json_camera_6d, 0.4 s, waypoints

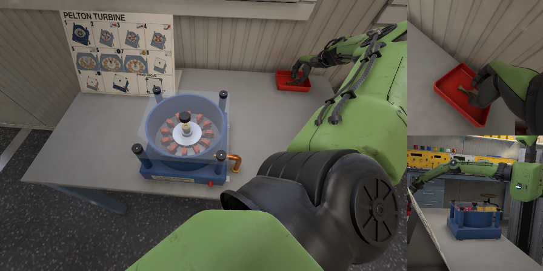R 417 -255 780, -6 54 84, -10 -84 54, 28, tips 15 25 125, 24 68 126, 6 69 125, -10 40 65. Base. Head -37 57. Camera 552, 0 -54 -84
{"arm": {"position": [0.417, -0.255, 0.780], "rotation": [-0.994, 0.051, -0.099, -0.096, -0.838, 0.537], "gripper": 0.028, "thumb": [0.015, 0.025, 0.125], "index": [0.024, 0.068, 0.126], "middle": [0.006, 0.069, 0.125], "ring": [-0.010, 0.040, 0.065]}, "base": [0.000, 0.000, 0.000], "head": [-0.651, 1.001]}

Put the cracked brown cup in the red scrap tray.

{"arm": {"position": [0.417, -0.264, 0.767], "rotation": [-0.994, 0.051, -0.099, -0.096, -0.838, 0.537], "gripper": 0.028, "thumb": [0.015, 0.025, 0.125], "index": [0.024, 0.068, 0.126], "middle": [0.006, 0.069, 0.125], "ring": [-0.010, 0.040, 0.066]}, "base": [0.000, 0.000, 0.000], "head": [-0.650, 1.000]}
